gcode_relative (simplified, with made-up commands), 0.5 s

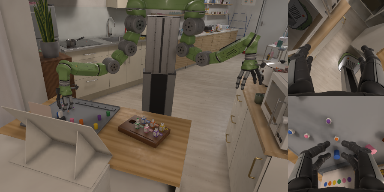R 438 -602 54, 11 -9 -99, 63 78 0, 28, tips 19 -22 147, 18 22 147, -18 22 147, -18 -22 147. L 391 508 254, 15 15 -98, 46 -89 -6, 126, tips 18 74 147, 18 -74 147, -18 -74 147, -18 74 147. Base. Camera 1491 -75 672, -90 -3 -43, -5 100 4

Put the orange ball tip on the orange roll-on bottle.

T1 G91 G1 X0.1 Y1.5 Z-3.8 A0.0 B0.0 C0.0 S28.0
